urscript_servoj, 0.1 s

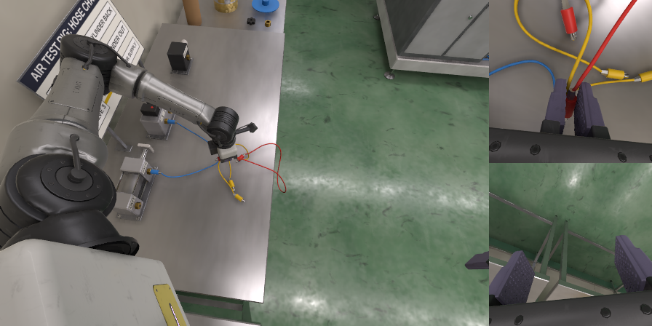R joints 75 37 -74 88 78 -97 48, 587 -217 285, 0 0 -100, 0 -100 0, 94. L joints 36 75 -73 119 -118 68 36, 328 393 85, -5 1 -100, -20 -98 0, 14. Torso joints 490. Base. Head 58 64. Camera 193 53 768, 23 37 -90, 85 -53 0
servoj([1.3135, 0.6519, -1.2831, 1.5339, 1.3601, -1.6903, 0.8396]) # right
rq_move(0) # right
servoj([0.6315, 1.3138, -1.2718, 2.0744, -2.0629, 1.1944, 0.6225]) # left
rq_move(218) # left
set_torso([0.490])
set_base([0.000, 0.000, 0.0000])
set_head([1.0125, 1.1161])

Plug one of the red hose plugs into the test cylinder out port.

servoj([1.3118, 0.6521, -1.2836, 1.5337, 1.3593, -1.6884, 0.8393]) # right
servoj([0.6768, 1.2090, -1.2562, 1.9852, -2.0504, 1.2430, 0.8602]) # left
rq_move(255) # left
set_torso([0.491])
set_base([0.000, 0.000, 0.0004])
set_head([1.0115, 1.1161])
